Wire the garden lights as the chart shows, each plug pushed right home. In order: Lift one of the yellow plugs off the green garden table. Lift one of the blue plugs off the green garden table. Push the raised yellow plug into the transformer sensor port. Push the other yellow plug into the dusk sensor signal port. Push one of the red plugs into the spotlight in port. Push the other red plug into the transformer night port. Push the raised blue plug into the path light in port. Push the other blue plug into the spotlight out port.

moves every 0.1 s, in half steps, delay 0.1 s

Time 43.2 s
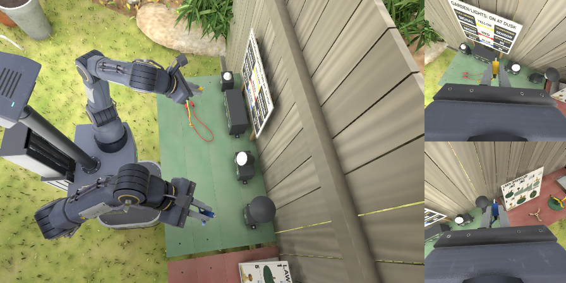C567 R509675274572566482475501403014e407684272 L500684378562571533546500411014e408682398

hold
hold
hold
hold
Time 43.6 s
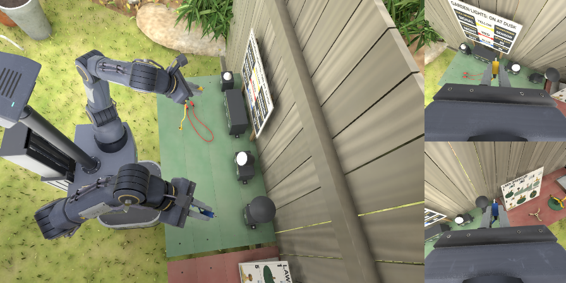C567 R509675274572567482475501403014e407684272 L500684378562571533546500411014e408682398

hold
hold
hold
hold
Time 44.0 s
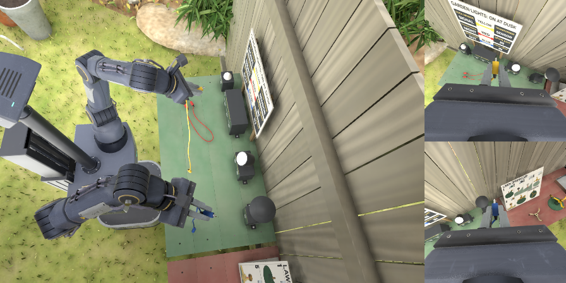C567 R509675274572567482475501403014e407684272 L500684378562571533546500411014e408682398

hold
hold
hold
hold
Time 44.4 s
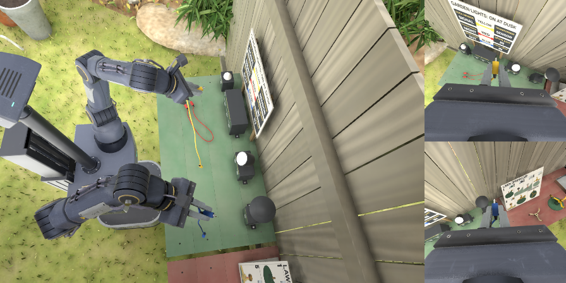C567 R509675274572566482475501403014e407684272 L500684378562571533546500411014e408682398

hold
hold
hold
hold
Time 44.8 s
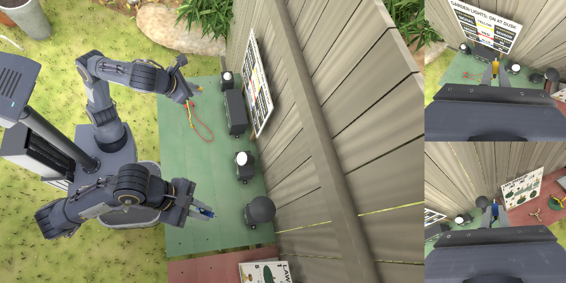C567 R509675274572567482475501403014e407684272 L500684378562571533546500411014e408682398

hold
hold
hold
hold
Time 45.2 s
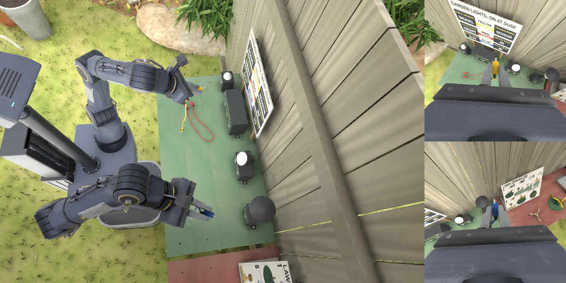C567 R509675274572566482475501403014e407684272 L500684378562571533546500411014e408682398

hold
hold
hold
hold
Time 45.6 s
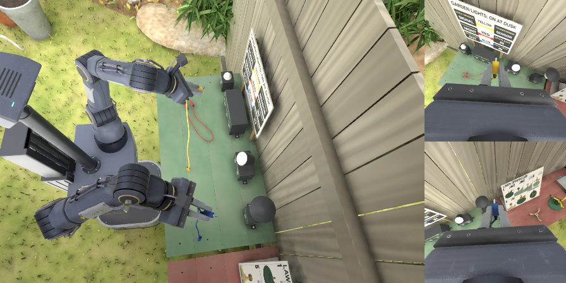C567 R509675274572566482475501403014e407684272 L500684378562571533546500411014e408682398

hold
hold
hold
hold
